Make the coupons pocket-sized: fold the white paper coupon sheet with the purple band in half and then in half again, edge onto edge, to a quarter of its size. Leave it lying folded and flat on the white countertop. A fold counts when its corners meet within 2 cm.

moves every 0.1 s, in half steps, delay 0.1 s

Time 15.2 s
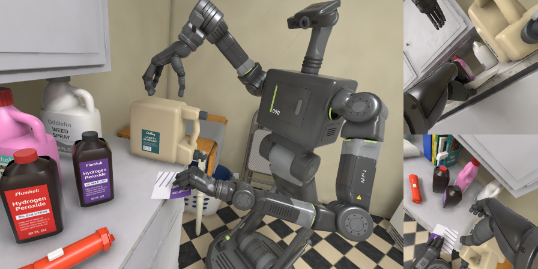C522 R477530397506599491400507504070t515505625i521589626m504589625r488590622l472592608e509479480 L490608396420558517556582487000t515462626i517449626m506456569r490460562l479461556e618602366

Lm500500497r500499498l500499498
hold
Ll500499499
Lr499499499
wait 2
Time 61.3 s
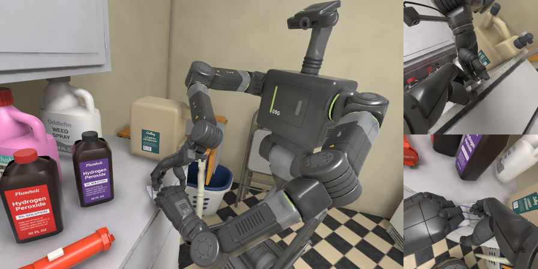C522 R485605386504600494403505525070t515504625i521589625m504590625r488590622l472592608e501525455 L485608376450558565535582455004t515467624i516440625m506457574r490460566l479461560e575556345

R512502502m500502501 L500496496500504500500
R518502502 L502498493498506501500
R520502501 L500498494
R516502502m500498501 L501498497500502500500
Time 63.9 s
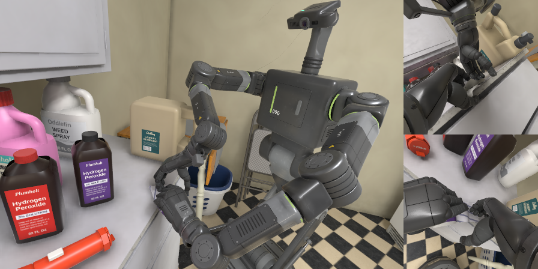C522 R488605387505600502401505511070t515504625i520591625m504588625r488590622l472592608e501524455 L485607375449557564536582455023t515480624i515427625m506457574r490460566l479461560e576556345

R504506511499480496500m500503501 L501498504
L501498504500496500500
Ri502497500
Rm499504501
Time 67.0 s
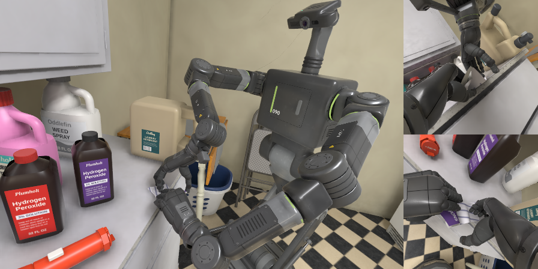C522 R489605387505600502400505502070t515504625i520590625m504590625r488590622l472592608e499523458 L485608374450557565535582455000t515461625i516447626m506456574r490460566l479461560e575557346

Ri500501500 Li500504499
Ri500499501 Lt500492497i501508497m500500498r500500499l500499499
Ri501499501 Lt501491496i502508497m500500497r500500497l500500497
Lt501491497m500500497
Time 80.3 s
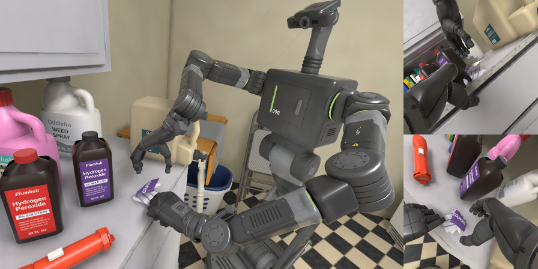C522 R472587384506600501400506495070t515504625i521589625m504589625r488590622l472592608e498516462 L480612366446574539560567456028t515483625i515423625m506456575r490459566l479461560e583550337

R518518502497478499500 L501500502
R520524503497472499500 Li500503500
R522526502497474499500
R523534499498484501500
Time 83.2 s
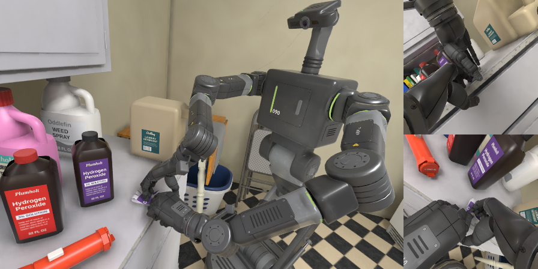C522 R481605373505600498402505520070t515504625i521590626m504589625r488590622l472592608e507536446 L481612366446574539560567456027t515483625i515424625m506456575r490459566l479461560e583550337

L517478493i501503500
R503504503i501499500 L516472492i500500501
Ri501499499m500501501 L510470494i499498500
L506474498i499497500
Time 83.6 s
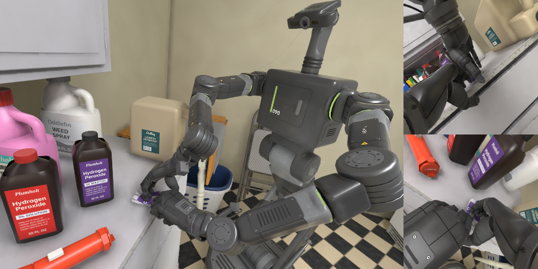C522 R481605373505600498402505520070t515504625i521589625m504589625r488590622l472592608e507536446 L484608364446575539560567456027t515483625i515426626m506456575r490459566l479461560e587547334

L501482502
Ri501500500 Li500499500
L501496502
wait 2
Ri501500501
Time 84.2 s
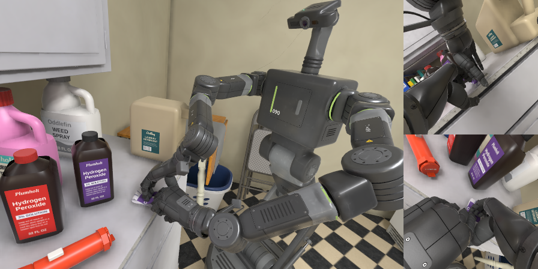C522 R481605373505600498402505520070t515504625i521589625m504589625r488590622l472592608e507536446 L484605364446575539560567456028t515483625i515424625m506456575r490459566l479461560e587545333

R501502504
R501494504 L507494495
R501484504e496500506 L514490486
R500468504m499501500e493502509 L522490479
R498456505499498498500e491500510 L523490478
R492442512500494500500i499500500m500500499e485492521 L522494480
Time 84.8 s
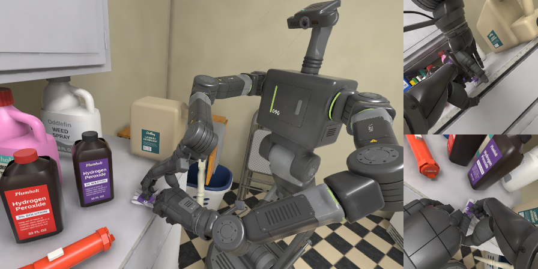C522 R481601373506600498402506520070t515504625i522589626m504590626r488590622l472592608e506535448 L486604361446575539560567456028t515483625i515424625m506456575r490459566l479461560e590543331

R485432521500486500500 L519496484
R468430543498476501500 L512498493
R456438558497468499500
R467460547499476498500
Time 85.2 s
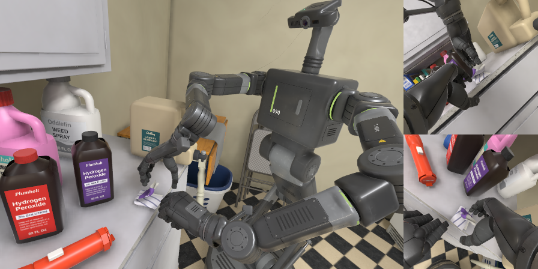C522 R477589378506600498401506508070t515504625i521590626m504590625r488590622l472592608e498530460 L489604358446574539560567456028t515483625i515424625m506456575r490459566l479461560e592543330

hold
R501496504
hold
hold
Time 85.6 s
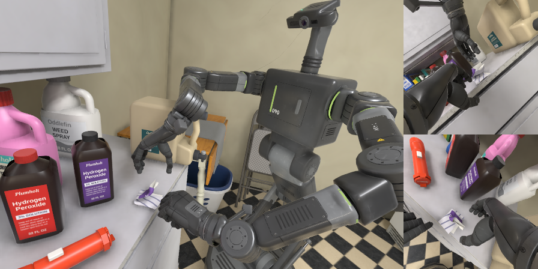C522 R474586382507600498400507500070t515504625i521590626m504590625r488590622l472592608e496529463 L489604358446575539560567456028t515483625i515424625m506456575r490459566l479461560e592543330

hold
hold
R500498504
R500498504
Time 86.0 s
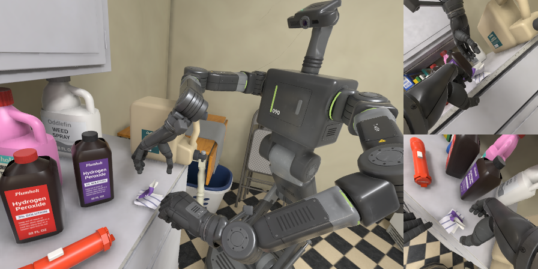C522 R474586382507600499400507500070t515504625i521590626m504590625r488590622l472592608e496529463 L489604358446575539560567456028t515483625i515424625m506456575r490459566l479461560e592543330

L501496504
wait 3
Lt505498500i500496500m500500501
Lt530483498i500484499m499498517r500501507l500501501
Lt549461485i504458490m498473544r498493532l499500516
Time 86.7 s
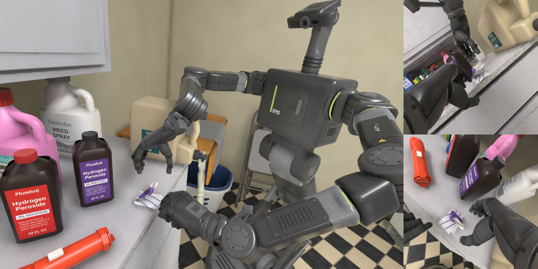C522 R474586383507600499400507500070t515504625i521590626m504590625r488590622l472592608e496529463 L489604358446575539560567456028t518481625i515421625m506456576r490460566l479461560e592543330

Lt547443468i507445478m497421543r494453553l492480539
Lt518436456i509457477m499402513r490409532l482437537
Lt489447462i508478485m500421481r493409500l481423511
Lt487472479i505491492r500447482l488440486
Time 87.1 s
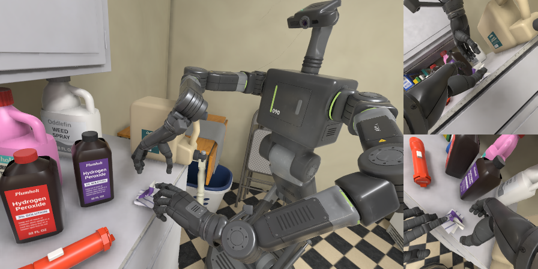C522 R474586383507600499400507500070t515504625i521590626m504590625r488590622l472592608e496529463 L489604358446575539560567456034t572415587i523364604m504369619r482392620l466421606e592543330

Li503494494l497474483
Lt495498500m500497497r501492492l500492492
R501482519498502501500 L503494507496496495500l501497496
R500456549496506501500 L505488519492490486500
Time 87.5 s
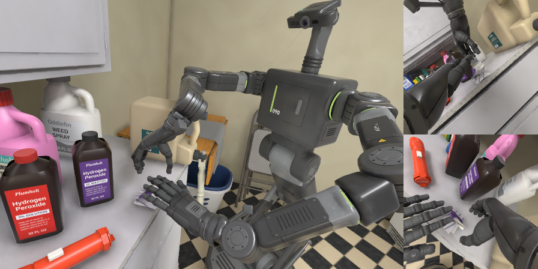C522 R474586383507600499400507500070t515504625i521590626m504590625r488590622l472592608e496529464 L489604358446575539560567456030t558397574i527356597m504347602r482358600l460378587e593542330

R498436576496512501500e474464566 L509482529487486479500l500499499
R498434582496516500500e477464572 L511480534487484477500
R500442571496514500500e483470556 L512480532485484478500
R502458549497508499500 L512482530484482476500
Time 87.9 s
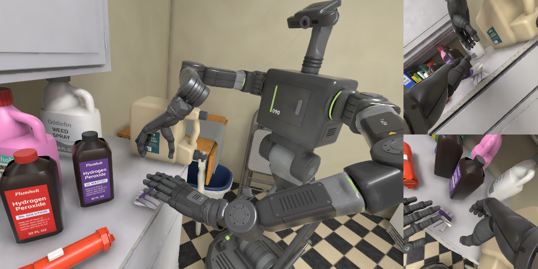C522 R473575396506600495401506508070t515504625i521590626m504590625r488590622l472592608e492522477 L491601363454584528572554458030t556396574i527356597m504347602r482355598l460377585e595533328

R504472526 L491484536488478481500
R503490512 L460502552494470490500
L433514563499464496500e472610522
R501498502 L423520561500462500500e463634538
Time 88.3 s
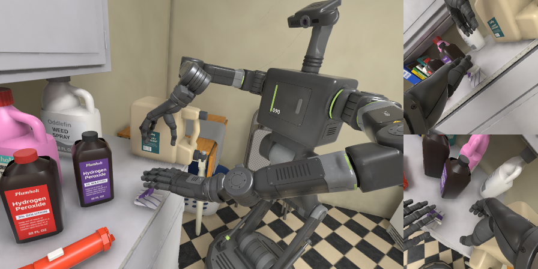C522 R474570400506600494401507510070t515504625i521590626m504590625r488590622l472592608e491521480 L487601370459590515584543468030t556396574i527356597m504347602r482355598l460377585e592538330

L427522548500466500500e459618548
L439526535499474503500
L461532522499484503500
L482538509
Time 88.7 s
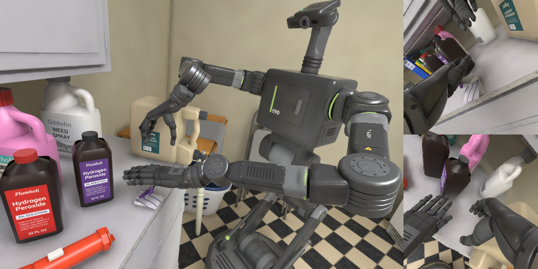C522 R474570400506600494401507510070t515504625i521590626m504590625r488590622l472592608e491521480 L474606379458590507589543485030t556396574i527356597m504347602r482355598l460377585e584556338

L500536500499500503500e504540516
L513530495501506502500e515532505
L518526491500510500500e516518498
L517524489500512500500e510500494
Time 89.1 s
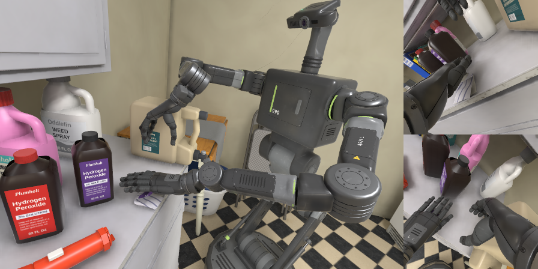C522 R474570400506600494401507510070t515504625i521590626m504590625r488590622l472592608e491521480 L474613379457590508589543485030t556396574i527356597m504347602r482355598l460377585e586562340

L515524490500514500500e503488492
L515524488500516500500e498476490
L515522488500514500500e494472490
L516520487501512502500e494472491
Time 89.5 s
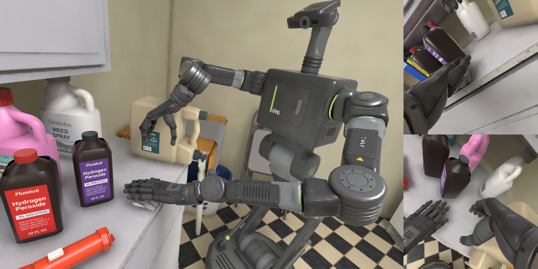C522 R474570400506600494401507510070t515504625i521590626m504590625r488590622l472592608e491521480 L477618376458590511587543476030t556396574i527356597m504347602r482355598l460377585e586559338

L516514492500508500500e498482494
Le497488497
L504500500500502500500
L501498502
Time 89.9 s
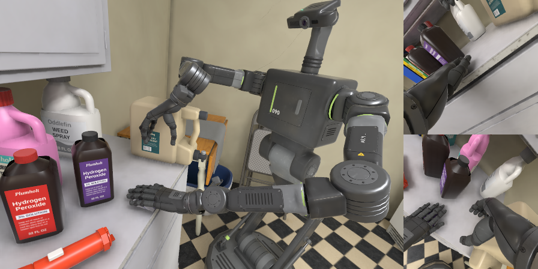C522 R474570400506600494401507510070t515504625i521590626m504590625r488590622l472592608e491521480 L479621375459590513586543472030t556396574i527356597m504347602r482355598l460377585e586556337

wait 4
R503498501 L503498501
hold
R504498499
L503498501
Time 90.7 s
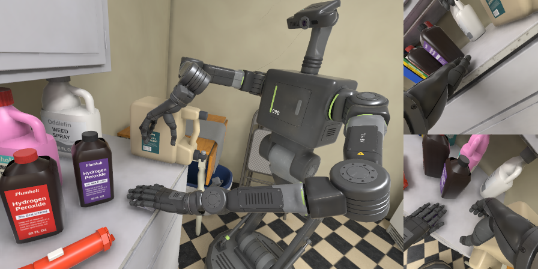C522 R474570400506600494401507510070t515504625i521590626m504590625r488590622l472592608e491521480 L479621375459590514585544472030t556396574i527356597m504347602r482355598l460377585e586556337

R503498501
hold
hold
L502504499500506500500
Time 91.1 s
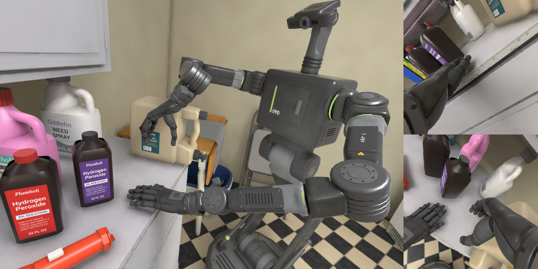C522 R474570400506600494401507510070t515504625i521590626m504590625r488590622l472592608e491521480 L479621375459590514585544472030t556396574i527356597m504347602r482355598l460377585e586556337

L502510495500514500500
L500512489500518500500
L501512487500518500500
L503516490500512500500
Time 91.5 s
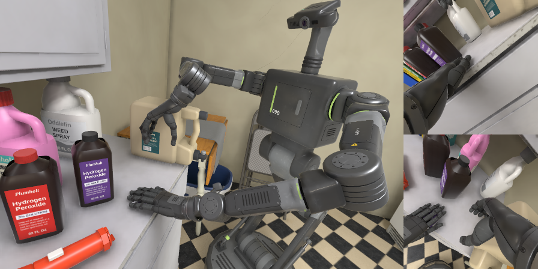C522 R474570400506600494401507510070t515504625i521590626m504590625r488590622l472592608e491521480 L479623373460590518582544463030t556396574i527356596m504347602r482355597l460377585e581549338

L502520495499508498500
L504524499i500501501m501500500
L504530500i500501501
L504530500m501502502
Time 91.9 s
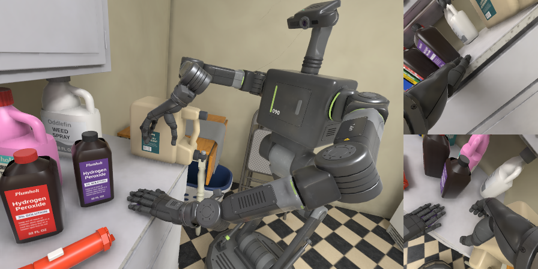C522 R474570400506600494401507510070t515504625i521590626m504590625r488590622l472592608e491521480 L479625372459589520580545460031t556395572i527355595m504345600r482353595l460376584e578549340

L504526500t499501502i499502502m501503503r500503503
L503516503496498495500t499501503i499503503m501503504r500504504
L500508506496496495500i499503504
L494506513496492495500t499502504m501504504r500503504
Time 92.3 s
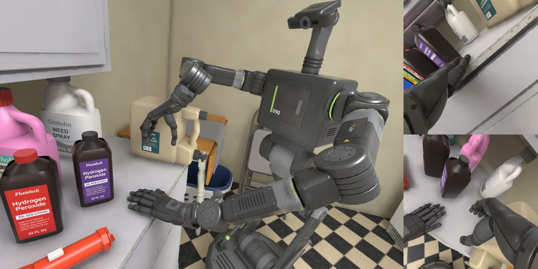C522 R474570400506600494401507510070t515504625i521590626m504590625r488590622l472592608e491521480 L478625373459589520580546461030t556395573i527355595m504345600r482354596l460376584e579550340

L488506520498490494500t499502504i500503504r500503504l500501501
L489508521498490494500i500503503m500503503r500503504
L493506520t500501502i500502502m500503504
L497494514496496495500i500502502m500502503
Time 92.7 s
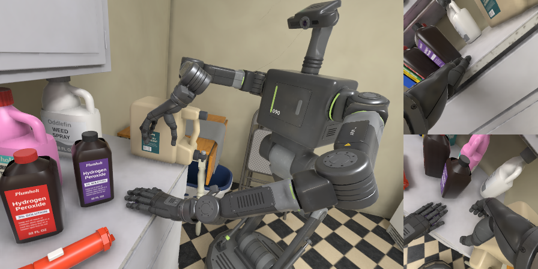C522 R474570400506600494401507510070t515504625i521590626m504590625r488590622l472592608e491521480 L476624375458589518582546466030t555396575i526357597m505347602r482355598l460377585e580553340

L499474509
L504446505494498491500t501501500m500502502r501502502
L510422498495496487500t502500499i500500499m499500500r501500500
L527430487494494485500t500499498i500498498m500498498r500498497
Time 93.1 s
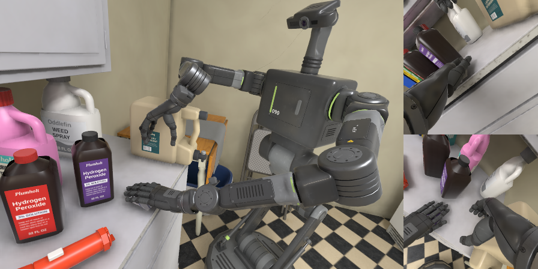C522 R474571400506600494401507510070t515504625i521590626m504590625r488590622l472592608e491521480 L476616376462591515585541466028t556397576i526359599m505349605r483358600l460377585e579544338

L539450478493492483500
L545462473493492483500t499499499m500499498
L545462472495494483500r500499499
L557466465493492477500
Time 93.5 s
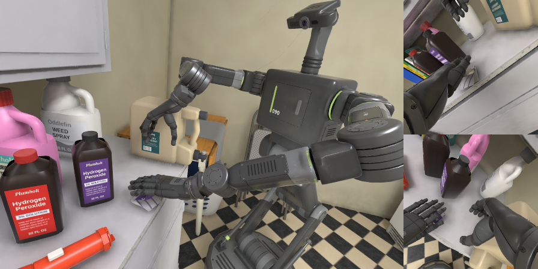C522 R474570400506600494401507510070t515504625i521590626m504590625r488590622l472592608e491521480 L484607370471595509590530469029t556396574i526356597m505347602r482356597l460377585e582528335

L563468458492492473500
L550478468494494479500
hold
R501498502 L506498500
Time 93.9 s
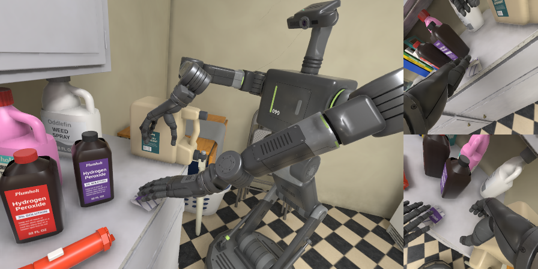C522 R474570400506600494401507510070t515504625i521590626m504590625r488590622l472592608e491521480 L494603364483598505595517472029t556396574i526356597m504347602r482355597l460377585e582510338

hold
hold
L515490490500502504500
L532482472501504508500
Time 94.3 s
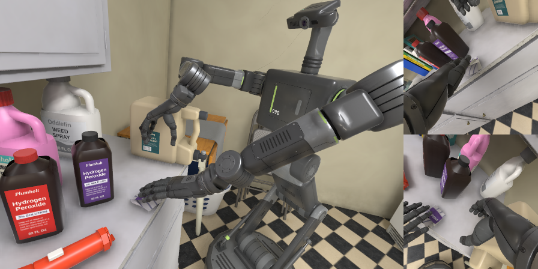C522 R474570400506600494401507510070t515504625i521590626m504590625r488590622l472592608e491521480 L494603363483598505594518472029t556396574i526356597m504347602r483355597l460377585e582510337

L552490452502504510500
L560502444504504509500
L544508459
hold
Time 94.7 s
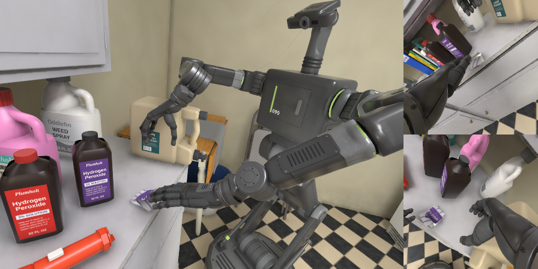C522 R474570400506600494401507510070t515504625i521590626m504590625r488590622l472592608e491521480 L504603353477597507592524470029t556396574i526356597m504347602r482355597l460377585e595512330

L503498501500502500500
hold
hold
hold
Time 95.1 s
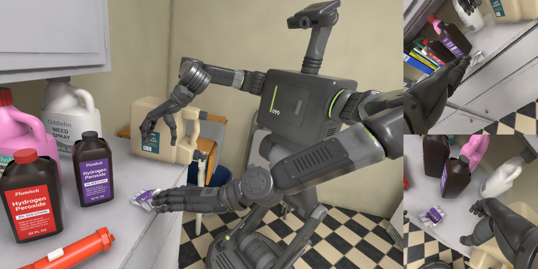C522 R474570400506600494401507510070t515504625i521590626m504590625r488590622l472592608e491521480 L504603353477597508592524469029t556396574i526356597m504347602r483355597l460377585e594511330

L500510500502510506500
L499522498504520509500
L499532496505526513500
L499530496505526513500
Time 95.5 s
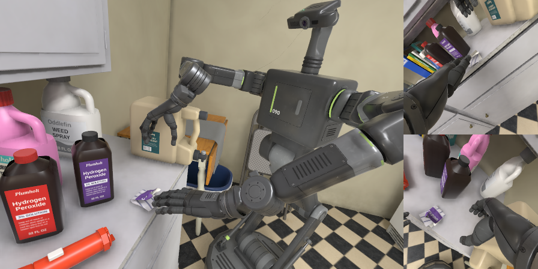C522 R474570400506600494401507510070t515504625i521590626m504590625r488590622l472592608e491521480 L503606353474596512587529460029t556396574i526356597m504347602r483355597l460377585e592514330

L499530498507526512500e485546500
L497532497506526510500e479550502
L484542493503532507500e453560518
L470548495501536504500e432568535
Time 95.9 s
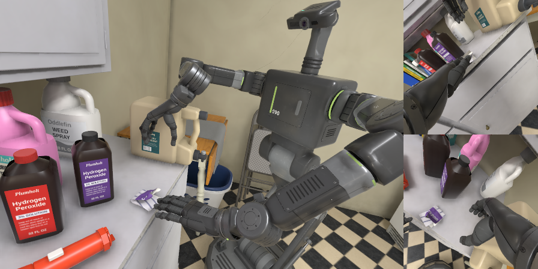C522 R474570400506600494401507510070t515504625i521590626m504590625r488590622l472592608e491521480 L502613352470593521576537446029t556396574i526356597m504347602r483355597l460377585e588524332

L463540510500526500500e439558537
L465526525
L471508529
L479508523
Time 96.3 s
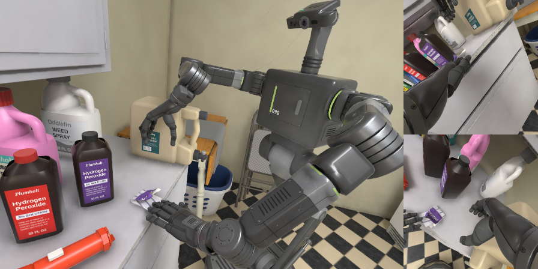C522 R474571400506600494401507510070t515504625i521590626m504590625r488590622l472592608e491521480 L495620355473593525569537437029t556396574i526356597m504347602r483355597l460377585e578532337

L489516515
L495522509501498502500
L503518512501486502500
L510508520500472500500
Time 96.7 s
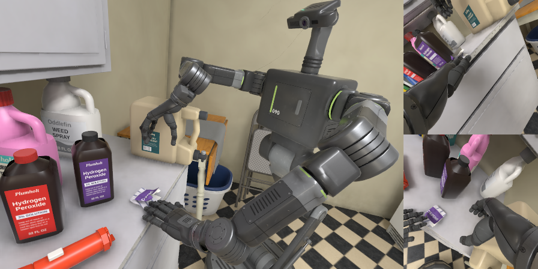C522 R474570400506600494401507510070t515504625i521590626m504590625r488590622l472592608e491521480 L493623357471592525570538440031t556396574i527355596m505345599r483354596l460377585e578535338

L514502529497462497500i500501501m500502503
L512500532496460495500m500502504r499502502
L511498534495460493500m500503504r499502503
L512496536496462489500i500502502m499504505
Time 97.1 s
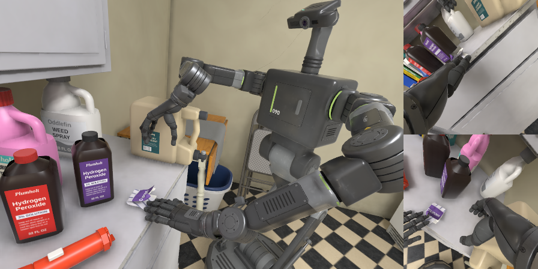C522 R474570400506600494401507510070t515504625i521590626m504590625r488590622l472592608e491521480 L494622363466593516584537459031t556396574i526355595m505344600r482354596l460377585e589538331

L512494536497464486500r500502503
L510494535496464484500i501502502
L506494532494462485500m500505505
L504494533494460485500m500505506r501503503
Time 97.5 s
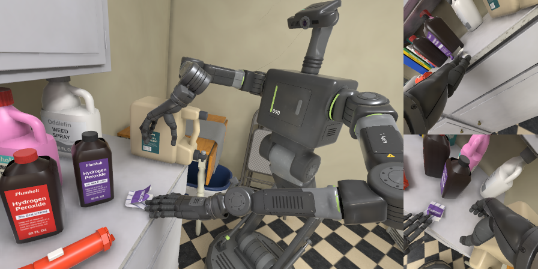C522 R474570400506600494401507510070t515504625i521590626m504590625r488590622l472592608e491521480 L496621369471595507594530481030t556396574i526357596m505345600r482355597l460377585e600557330

L501494534497460486500m500506506
L497494536499460486500i501501502m499506506
L494496535500462485500i500500501m499506506
L494496535500462485500i500499499m499505506r500501501
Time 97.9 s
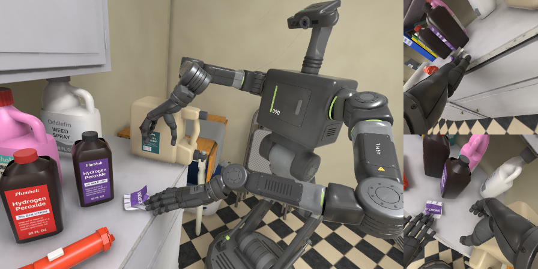C522 R474570400506600494401507510070t515504625i521590626m504590625r488590622l472592608e491521480 L495619375477597499597523506030t556396574i527357598m505346601r482356598l460377585e597565335

L493496537500460485500m499505507
L493496537501460487500m499506507
L491498536502460488500
L489502532502460493500r501500500
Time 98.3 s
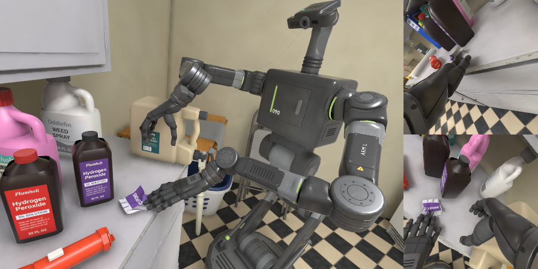C522 R474570400506600494401507510070t515504625i521590626m504590625r488590622l472592608e491521480 L493617381483598495593518531030t556396574i527356597m504345600r482356598l460377585e588569343

L486504531502460493500m500507508e443504546
L486504529500462496500e440490543
L491490521500474496500m499508509e449470524
L500478511m499508508e468460502
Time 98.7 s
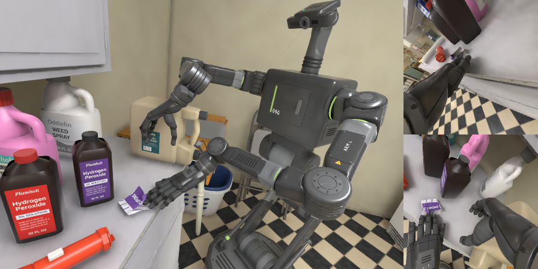C522 R474570400506600494401507510070t515504625i521590626m504590625r488590622l472592608e491521480 L490617387485599491584517552030t556396574i527356597m504346601r483356598l460377585e578568350

L521476505500500496500i499500500m500508508r499499499e490454480
L544484502501508497500m500504503e510460466
L563484490500518500500m500497497e540466448
L571482478499528503500m500494494
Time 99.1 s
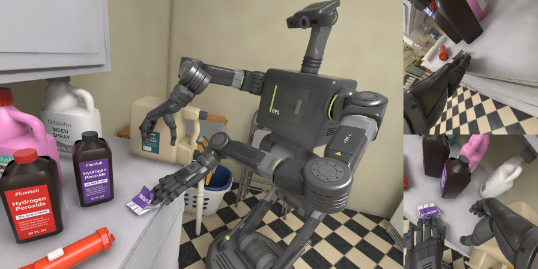C522 R474570400506600494401507510070t515504625i521590626m504590625r488590622l472592608e491521480 L497613387486599492586516548027t556396574i526356597m504352608r482355597l460377585e579561344

L559480470498532505500
L541482467498530505500m501497497
L527482466498528507500
L523484465498528507500
